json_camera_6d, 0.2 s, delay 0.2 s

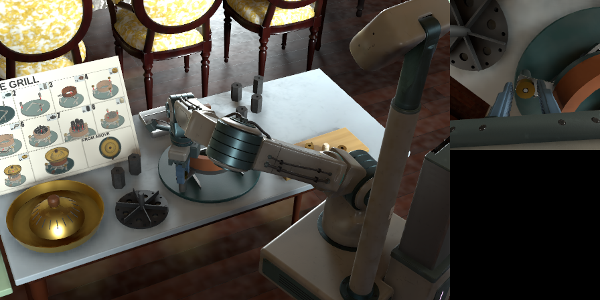R -115 66 1789, -3 77 64, 23 -62 75, 36. Base. Camera 1259, 3 -77 -63
{"arm": {"position": [-0.115, 0.066, 1.789], "rotation": [-0.972, -0.173, 0.156, 0.231, -0.617, 0.752], "gripper": 0.036}, "base": [0.000, 0.000, 0.000]}

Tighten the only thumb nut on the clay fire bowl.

{"arm": {"position": [-0.115, 0.063, 1.790], "rotation": [-0.999, 0.007, -0.052, -0.044, -0.638, 0.769], "gripper": 0.036}, "base": [0.000, 0.000, 0.000]}
